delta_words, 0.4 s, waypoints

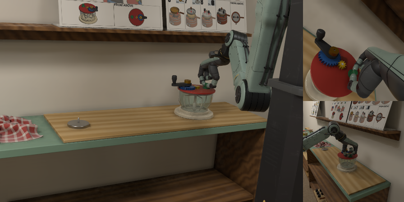R 265 353 1636, -2 100 8, -43 -8 90, 4, tips 22 40 128, 24 70 130, 8 55 76, -13 52 68. Camera 1303, 2 25 97, 100 -7 0

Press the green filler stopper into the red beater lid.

R right 0 open 5t500496500i499504500m500500500r500500500
